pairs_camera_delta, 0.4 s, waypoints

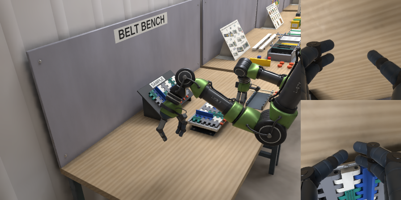R 495 36 1500, -5 96 27, -58 19 -79, 8, tips 0 -13 143, 12 12 145, -12 13 145. L 87 138 1094, 8 89 45, -86 29 -41, 50, tips 0 34 146, 12 -33 147, -12 -33 147. Base. Camera 1641, -8 -89 -45

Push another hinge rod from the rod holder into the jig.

R: position x=+109 y=-66 z=+95 rotation rx=+5.2 ry=+1.3 rz=-3.6 grip=+7 thumb thumb_x=+0 thumb_y=-4 thumb_z=+3 index index_x=+0 index_y=+4 index_z=+2 middle middle_x=+0 middle_y=+3 middle_z=+2 | L: position x=+0 y=+0 z=+0 grip=-1 thumb thumb_x=+0 thumb_y=+0 thumb_z=+0 index index_x=+0 index_y=+0 index_z=+0 middle middle_x=+0 middle_y=+0 middle_z=+0 | base forward=+0 left=+0 turn_left=+0.0
